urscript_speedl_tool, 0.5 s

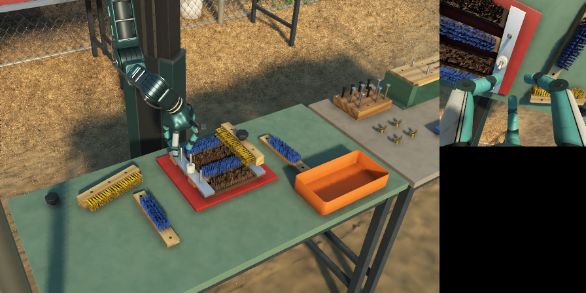R -94 901 1163, -1 100 0, -93 -1 -37, 46, tips 0 -30 153, 27 16 152, -27 16 152. Base. Camera 1044, 2 61 79, 100 -4 0

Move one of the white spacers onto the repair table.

speedl(in_tool([0.010, -0.060, 0.097, 0.00, 0.00, -0.29]), a=5)
rq_move(192)
set_thumb([0.000, 0.004, -0.001])
set_index([-0.003, -0.002, 0.000])
set_middle([0.003, -0.002, 0.000])
set_base([0.000, 0.000, 0.000])
